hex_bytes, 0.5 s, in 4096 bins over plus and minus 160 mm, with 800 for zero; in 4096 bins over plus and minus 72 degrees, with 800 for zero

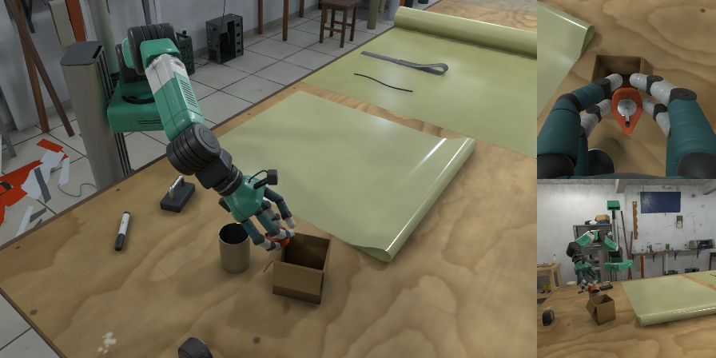R 34 611 632, 65 76 -4, -14 7 -99, 8, tips 18 -12 146, 18 12 146, -18 26 150, -18 -26 150. Camera 798, 1 60 80, 100 -1 0

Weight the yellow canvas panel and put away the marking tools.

97E7279B48338B5758F0D800800800800800800800800800800800800
